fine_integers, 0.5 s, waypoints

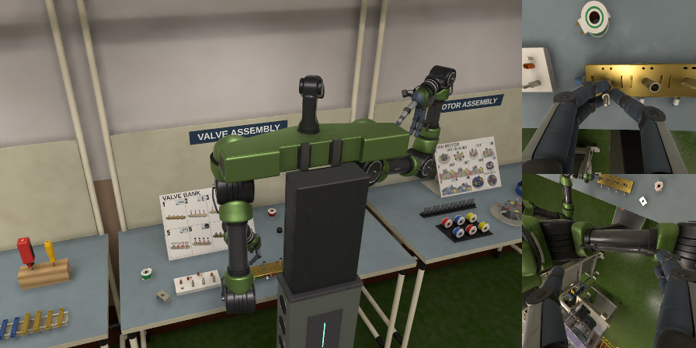R 163 -449 1515, -18 50 -85, 36 -77 -53, 126, tips 0 -75 146, 12 74 147, -12 74 147. L 321 114 903, 15 3 -99, -10 -99 -5, 0, tips 0 9 145, 12 -8 147, -12 -8 147. Base. Camera -1059 483 2111, 84 -26 -48, -30 -95 0
16263,-44885,151515,-25289,-5491,1043,12610,0,-7484,14559,1151,7363,14674,-1152,7362,14674,32099,11400,90274,-30895,1652,-2315,43,0,920,14547,1152,-838,14652,-1152,-828,14652,0,0,0

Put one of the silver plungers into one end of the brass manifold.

16344,-44898,151510,-25286,-5490,1048,12610,0,-7483,14560,1151,7360,14675,-1151,7360,14675,32601,11284,89473,-30871,1693,-9,2,0,716,14475,1151,-774,14592,-1152,-586,14568,-16,-3,-3
